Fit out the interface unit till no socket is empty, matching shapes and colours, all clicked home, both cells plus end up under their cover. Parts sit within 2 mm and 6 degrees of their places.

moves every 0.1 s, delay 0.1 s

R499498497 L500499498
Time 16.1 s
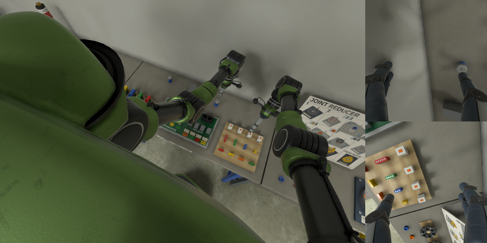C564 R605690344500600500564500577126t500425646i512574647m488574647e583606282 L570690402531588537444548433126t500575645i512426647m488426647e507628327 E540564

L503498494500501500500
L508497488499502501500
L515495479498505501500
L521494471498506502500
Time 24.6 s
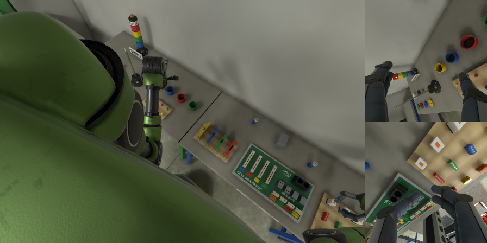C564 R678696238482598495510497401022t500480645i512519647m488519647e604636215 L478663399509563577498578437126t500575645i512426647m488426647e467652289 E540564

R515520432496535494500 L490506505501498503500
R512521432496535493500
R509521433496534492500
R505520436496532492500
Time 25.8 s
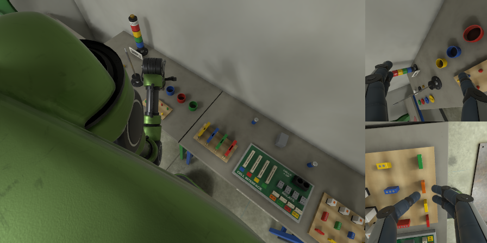C564 R684710194495600495436493423022t500480645i512519647m488519647e591643200 L475665401504562578496578438126t500575645i512426647m488426647e467652290 E540564

L499500499
hold
L498501499
R498498500 L498501500
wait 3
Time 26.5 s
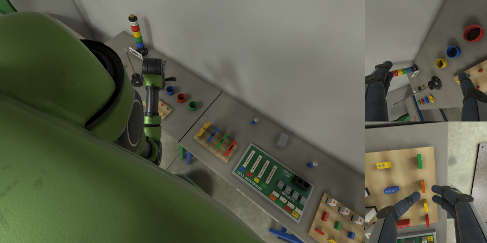C564 R684710194495600495436493423022t500480645i512519647m488519647e591643200 L475665401504562578496578438126t500575645i512426647m488426647e467652290 E540564

E498500
E485499
E461496
E428493
E396491
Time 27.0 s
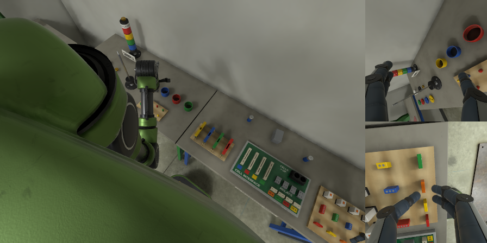C564 R687710209496600495443493418022t500480645i512519647m488519647e594643207 L461665398498562578501578438126t500575645i512426647m488426647e463652287 E535564

E368489
E350487
E341486
E344486
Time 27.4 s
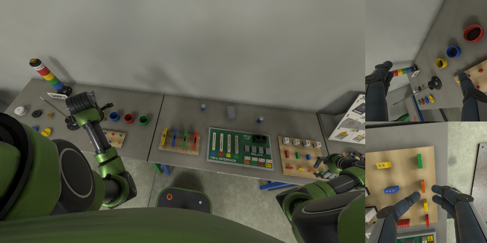C561 R674710306499600493492493401022t500480645i512519647m488519647e595644257 L383666353458562566533578447126t500575645i512426647m488426647e442653259 E504561

E357487
E379489
E410492
E446495
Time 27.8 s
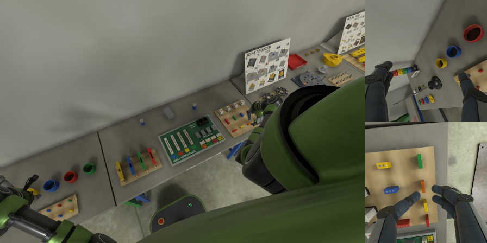C558 R605711388503600494549493413022t500480645i512519647m488519647e566645304 L337667267429562532557578474126t500575645i512426647m488426647e438653220 E471558

hold
hold
hold
hold
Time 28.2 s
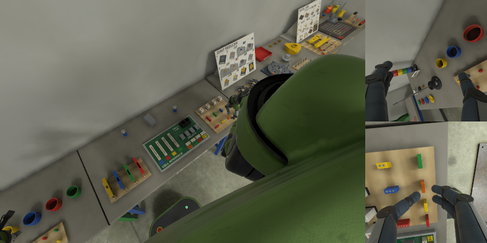C557 R583712401504600494560493420022t500480645i512519647m488519647e556645312 L334667244425562522560578482126t500575645i512426647m488426647e440654212 E463557

hold
hold
R495503499501500500500
R490506499
R489506499
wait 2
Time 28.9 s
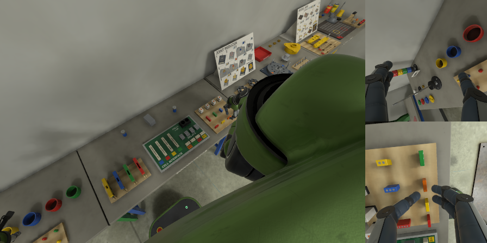C557 R581713401504600495560494420022t500480645i512519647m488519647e555646311 L334667244425562522560578482126t500575645i512426647m488426647e440654212 E463557

hold
hold
R506503502500499499500
R511507505
R512513505
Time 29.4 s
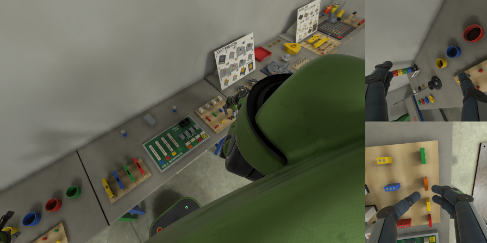C557 R580714401504600495560494420022t500480645i512519647m488519647e554646311 L334667244425562522560578482126t500575645i512426647m488426647e440654212 E463557

R508517503
R503516500
R501512499
hold
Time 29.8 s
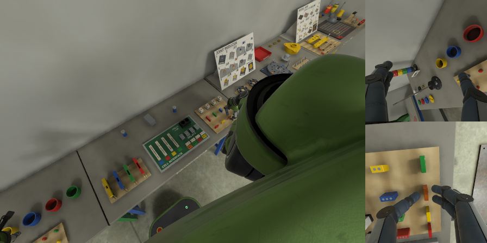C557 R583719402504600495561493421022t500480645i512519647m488519647e557644314 L334667244425562522560578482126t500575645i512426647m488426647e440654211 E463557

hold
hold
hold
R499500499t500505500i500494500m500494500
R498500499
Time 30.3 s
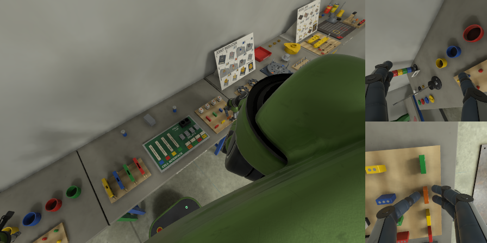C557 R583720402505600495561493421022t500480645i512519647m488519647e557644315 L334667244425562522560578482126t500575645i512426647m488426647e440654212 E463557

Rt500505500i500494500m500494500
Rt500505500i500494499m500494499
Rt500505500i500494499m500494499
Rt500505500i500495500m500495500
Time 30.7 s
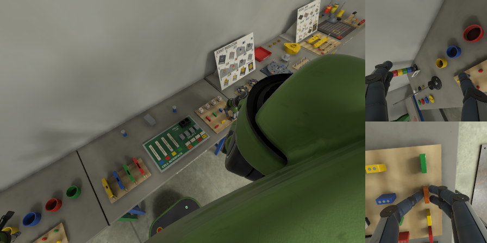C557 R583721402505600495561493421010t500486645i512512647m488512647e557644314 L334667244425562522560578482126t500575645i512426647m488426647e440654212 E463557

Rt500504498i500497499m500497499
R500497498t500515493i500489495m500489495
R499488498t500524486i500481490m500481490
R497476497t500526484i500479489m500479489
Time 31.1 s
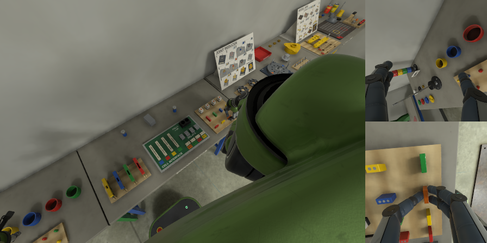C557 R583720402505600495561493421005t500488645i512510647m488510647e557644314 L334667244425562522560578482126t500575645i512426647m488426647e440654212 E463557

R487465491t500526485i500478489m500478489
R475460483
R460468472
R449480464499500500500
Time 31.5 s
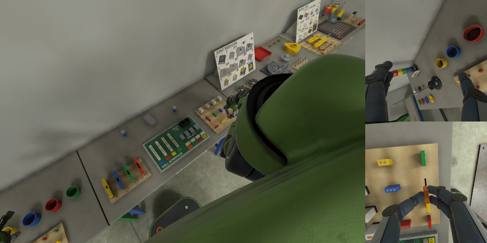C557 R580712400505600495561494421003t500490644i512510646m488510646e554646310 L334667244425562522560578482126t500575645i512426647m488426647e440654211 E463557

R442492458
R440497456498500499500
R439499455
R440499456498500499500
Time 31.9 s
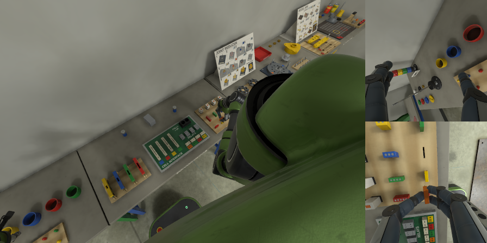C557 R563707389505600495561493421003t500490644i512510646m488510646e545652295 L334667244425562522560578482126t500575645i512426647m488426647e440654212 E463557

R439499456
R439499457499500499500
R439500457499500499500
R439500457
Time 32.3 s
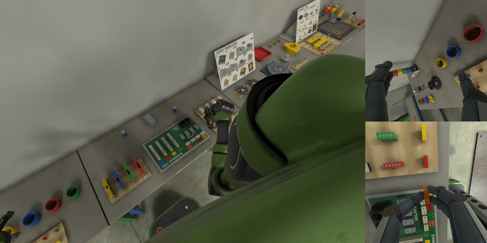C557 R543707375507600493561490421003t500490644i512510646m488510646e539654279 L334667244425562522560578482126t500575645i512426647m488426647e440654212 E463557

R440500458499500500500
R442501459499500500500
R448504463
R457509469
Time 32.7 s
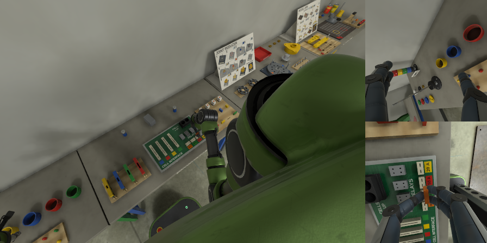C557 R523707362508599492560489421003t500490644i512510646m488510646e540654267 L334667244425562522560578482126t500575645i512426647m488426647e440654212 E463557

R471514478499500501500
R483517487
R493514494
Rt500524486i500477488m500477488
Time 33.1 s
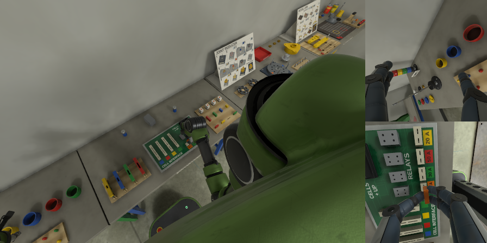C557 R511710354508599491560488421003t500490644i512510646m488510646e543653262 L334667244425562522560578482126t500575645i512426647m488426647e440654212 E463557

hold
hold
hold
hold
hold
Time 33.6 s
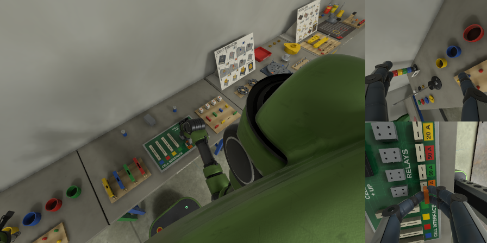C557 R511713353508599491561488421003t500490644i512510646m488509646e543653262 L334667244425562522560578482126t500575645i512426647m488426647e440654212 E463557

hold
R501500500
hold
hold
R501501500
R501502501
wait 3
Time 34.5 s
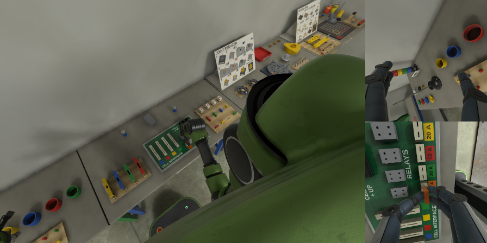C557 R511713354508599491561488421003t500490644i512510646m488509646e543653262 L334667244425562522560578482126t500575645i512426647m488426647e440654212 E463557

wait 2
R500503499t500524487
R500505499
R500506499
R500503499
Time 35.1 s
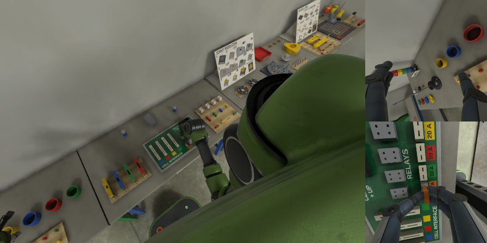C557 R511714354508599491561488421003t500490644i512510646m488509646e543653262 L334667244425562522560578482126t500575645i512426647m488426647e440654212 E463557

hold
hold
hold
R501504499
R501508499
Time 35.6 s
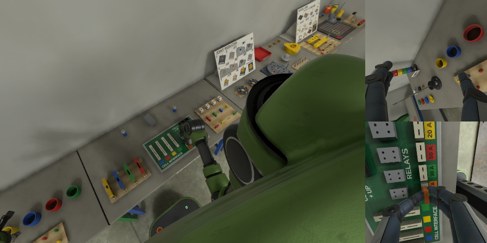C557 R510715354508599491561488421003t500490644i512510646m488510646e543653262 L334667244425562522560578482126t500575645i512426647m488426647e440654212 E463557

R501511499
R501512500
R501511500
hold
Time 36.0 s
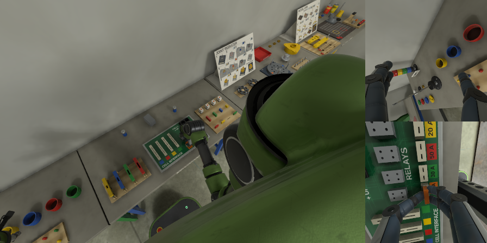C557 R511717354508599491561488421003t500490644i512510646m488510646e543653263 L334667244425562522560578482126t500575645i512426647m488426647e440654212 E463557

R501503499t500523488i500476487m500476487
R501499499
hold
hold
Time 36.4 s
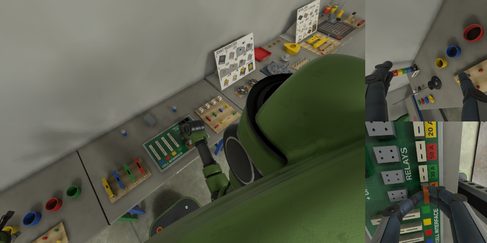C557 R511717354508599491561488421003t500490644i512509646m488509646e543653263 L334667244425562522560578482126t500575645i512426647m488426647e440654212 E463557

hold
hold
Rt500518491i500482491m500482491
Rt500506498i500494498m500494498
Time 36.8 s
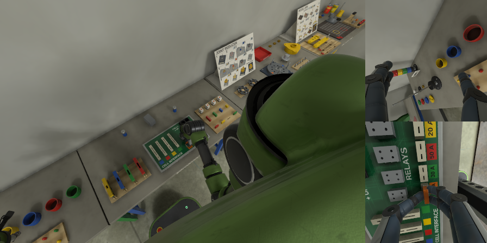C557 R511717354508599491561488421003t500489644i512509646m488509646e543653262 L334667244425562522560578482126t500575645i512426647m488426647e440654212 E463557

Rt500499500i500501500m500501500
Rt500498500i500502500m500502500
Rt500497500i500503500m500503500
R500498500t500496500i500504500m500504500
R501488500t500493500i500507500m500507500
R503478502t500495501
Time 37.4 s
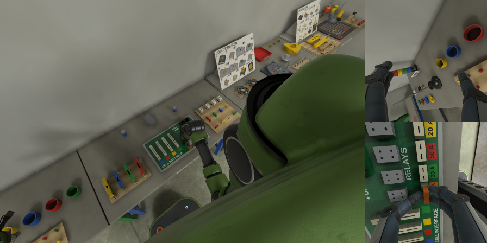C557 R511717353508599491561488421013t500485645i512514647m488514647e543653262 L334667244425562522560578482126t500575645i512426647m488426647e440654212 E463557

R514473508
R528476516
R542485525501500500500t500499500
R551494531501500501500
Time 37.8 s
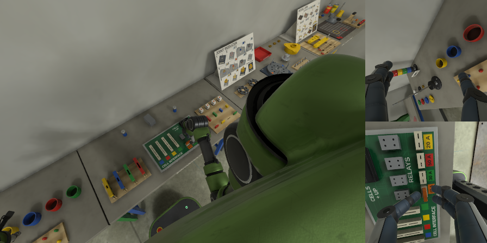C557 R515709357507599491561488421022t500481646i512519647m488519647e542653263 L334667244425562522560578482126t500575645i512426647m488426647e440654212 E463557

R556502533501500501500
R558505535502500501500
R559505535502500501500
R558505535502500501500
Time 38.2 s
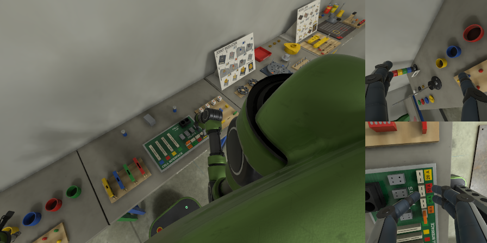C557 R533709367506600492561490421022t500480645i512519647m488519647e539654270 L334667244425562522560578482126t500575645i512426647m488426647e440654212 E463557

R557505535502500501500
R555506534
R550510531
R542515525501500500500
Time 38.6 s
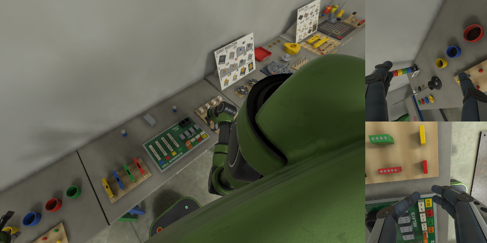C557 R551711379504600494561493421022t500480645i512519647m488519647e540654282 L334667244425562522560578482126t500575645i512426647m488426647e440654212 E463557

R527521516
R514524507
R505519502
R501512499
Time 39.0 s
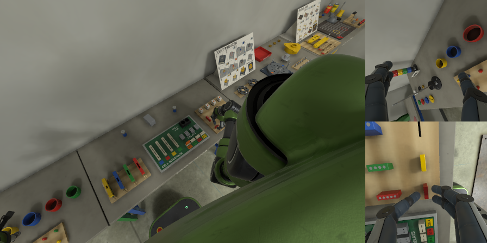C557 R559718384504600494561493421022t500480645i512519647m488519647e543653290 L334667244425562522560578482126t500575645i512426647m488426647e440654212 E463557

hold
R500502499
hold
hold
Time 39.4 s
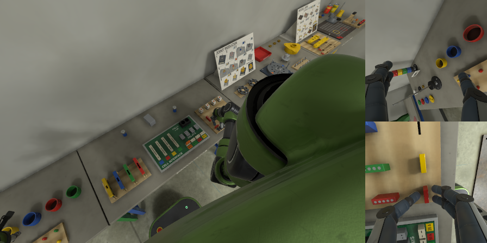C557 R559720384504600495561493421022t500480645i512519647m488519647e543653291 L334667244425562522560578482126t500575645i512426647m488426647e440654212 E463557

hold
Rt500504500i500496500m500496500
R500498499t500505500i500495500m500495500
Rt500505500i500495500m500495500
Rt500505500i500495500m500495500
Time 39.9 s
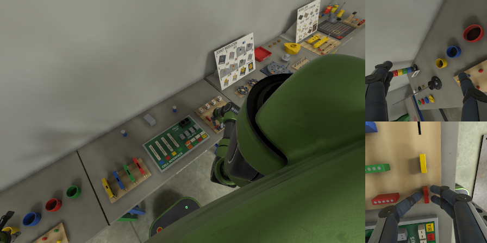C557 R559720384504600495561493421015t500484645i512516647m488515647e543653291 L334667244425562522560578482126t500575645i512426647m488426647e440654212 E463557

Rt500505500i500495500m500495500
Rt500505500i500495500m500495500
Rt500502500i500495500m500495500
R500498499t500505498i500496498m500496498
R500490499t500516492i500488494m500488494
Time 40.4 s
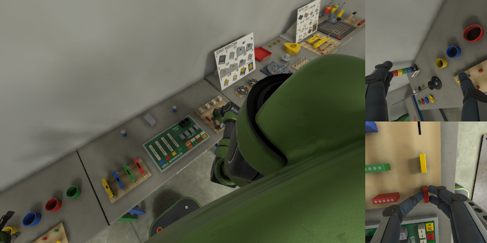C557 R559720384504600495561493421006t500488646i512511647m488511647e543653291 L334667244425562522560578482126t500575645i512426647m488426647e440654212 E463557

R497480498t500526485i500481490m500481490
R485473491t500527483i500479489m500479489
R471472483499500500500t500526484
R456476474498500499500t500525485i500478489m500478489
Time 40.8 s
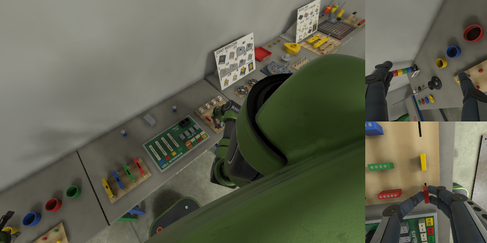C557 R558715384504600495561493421003t500490644i512510646m488510646e543653289 L334667244425562522560578482126t500575645i512426647m488426647e440654212 E463557

R448480470498500498500
R444486467498500498500
R444490467498500499500
R449497470498500499500
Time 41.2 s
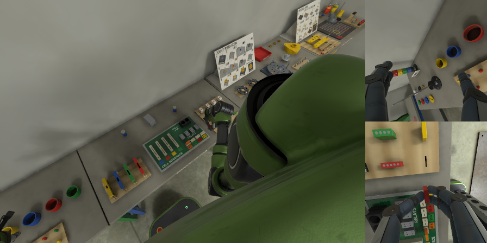C557 R543709375506600493561491421003t500490644i512510646m488510646e539654279 L334667244425562522560578482126t500575645i512426647m488426647e440654212 E463557

R457504474
R471512482
R484515489
R494512495
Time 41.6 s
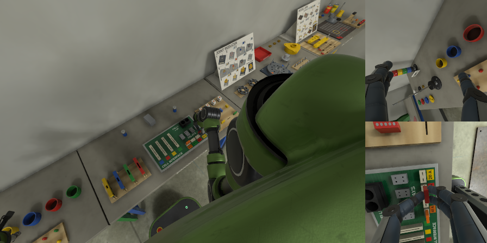C557 R528709367508599492561488421003t500490644i512510646m488510646e539654271 L334667244425562522560578482126t500575645i512426647m488426647e440654212 E463557

R499507498
hold
hold
hold
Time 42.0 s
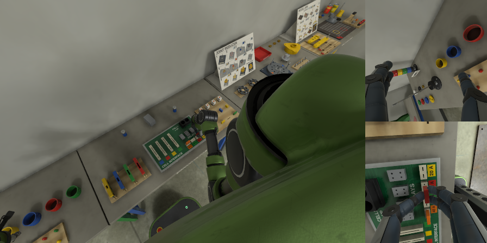C557 R526712366508599491561489421003t500490644i512510646m488510646e539654270 L334667244425562522560578482126t500575645i512426647m488426647e440654212 E463557

R501501499499501500500
R501503500498501499500
hold
hold
hold
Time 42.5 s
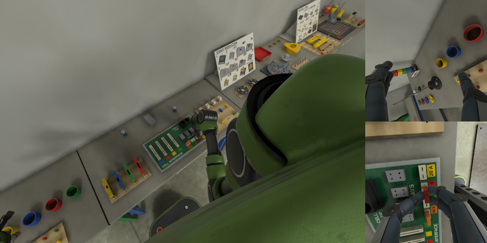C557 R527713366508599490560487421003t500490644i512510646m488510646e539654271 L334667244425562522560578482126t500575645i512426647m488426647e440654212 E463557

hold
hold
R500502499
R500504499t500524486i500478488m500478488
R500505499
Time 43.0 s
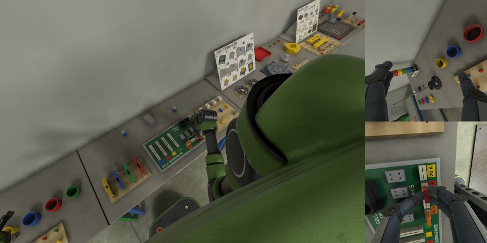C557 R527713366508599490560487421003t500490644i512510646m488510646e539654272 L334667244425562522560578482126t500575645i512426647m488426647e440654212 E463557

hold
hold
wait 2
R500504499
R500508499
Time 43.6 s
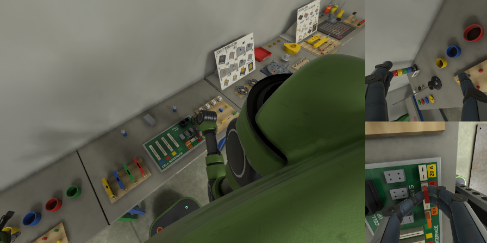C557 R526714366508599490560487421003t500490644i512510646m488510646e539654272 L334667244425562522560578482126t500575645i512426647m488426647e440654212 E463557

R501511499
R501512499
R501511499
hold
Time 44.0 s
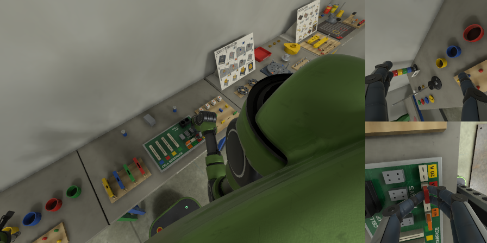C557 R526716366508599490560487421003t500491644i512510646m488510646e539654272 L334667244425562522560578482126t500575645i512426647m488426647e440654212 E463557

R501502499
R501499499t500523488
R501498499
hold
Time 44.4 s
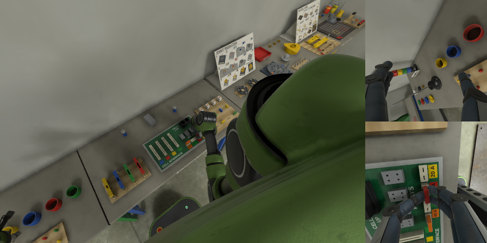C557 R526717366508599490560487421003t500491644i512510646m488510646e539654272 L334667244425562522560578482126t500575645i512426647m488426647e440654212 E463557

hold
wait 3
Rt500512494i500488495m500488495
R501499499500501500500t500500499i500499500m500499500
Rt500499500i500501500m500501500
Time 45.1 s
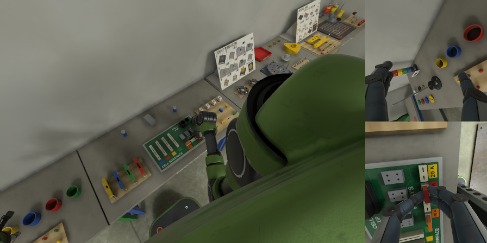C557 R526717366508599490560487421004t500490644i512510646m488510646e539654271 L334667244425562522560578482126t500575645i512426647m488426647e440654212 E463557

Rt500498500i500503500m500503500
Rt500497500i500504500m500504500
R500497500t500494500i500506500m500506500
R501487499t500493501
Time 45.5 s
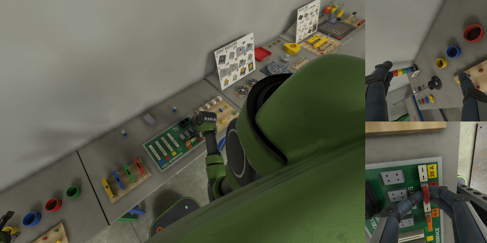C557 R526717366508599490559487420011t500486644i512514646m488514646e539654271 L334667244425562522560578482126t500575645i512426647m488426647e440654212 E463557

R504477501t500495501i500504500m500504500
R518474509
R533478519501499501500
R548488529
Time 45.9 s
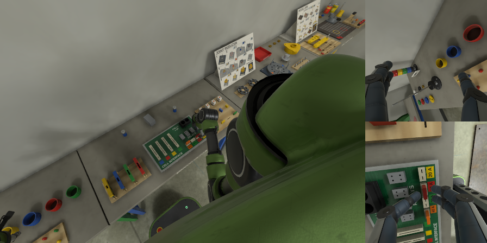C557 R529710367508599490559487420021t500480645i512518646m488519646e539654272 L334667244425562522560578482126t500575645i512426647m488426647e440654212 E463557

R557497534502499502500
R561502537502500502500
R562504538503500502500
R562505537
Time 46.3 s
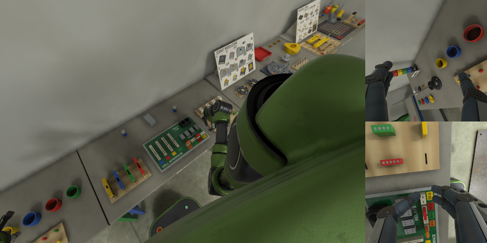C557 R546709378506599492560490421022t500480645i512519646m488519646e540654282 L334667244425562522560578482126t500575645i512426647m488426647e440654212 E463557

R561507536503499501500
R556511533
R547516528502500501500
R532522519
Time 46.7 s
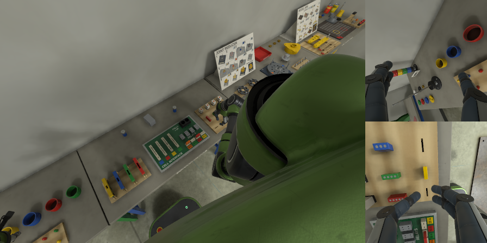C557 R565712390504600494561493421022t500480645i512519646m488519646e545652296 L334667244425562522560578482126t500575645i512426647m488426647e440654212 E463557

R517525509501500500500
R506521502
R501513500
hold
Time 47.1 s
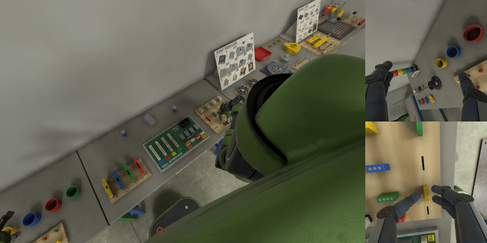C557 R571719393504600494561493421022t500480645i512519646m488519646e549650302 L334667244425562522560578482126t500575645i512426647m488426647e440654211 E463557

R500502499
hold
hold
hold
hold
